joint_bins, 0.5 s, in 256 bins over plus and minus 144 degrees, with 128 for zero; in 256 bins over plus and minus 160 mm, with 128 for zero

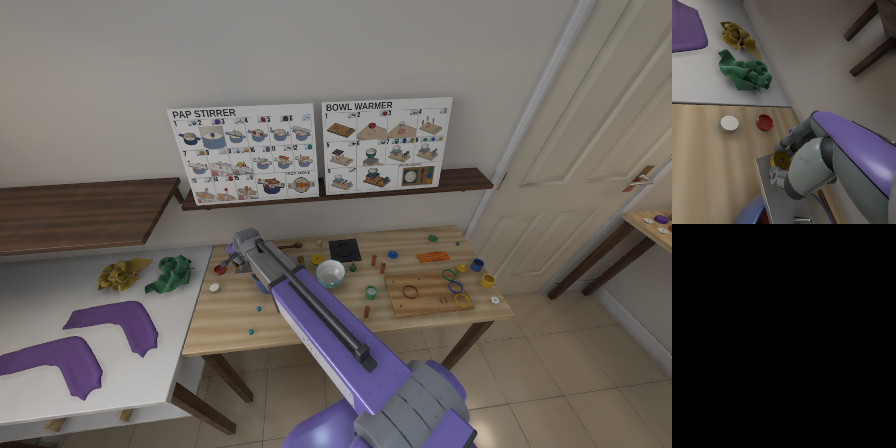R joints -14 81 135 8 -45 -12, 733 209 110, -2 1 -100, 92 38 -1, 19, tips 16 31 122, 25 64 123, 6 65 123, -8 29 69, -16 30 59. Torso joints 708. Base. Camera 31 137 892, 66 -31 -69, -43 -90 0

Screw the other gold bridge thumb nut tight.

120 129 157 95 109 193 12 128 128 128 128 127 128 128 128 128 128 128 125 127 129 126 128 128 128 128
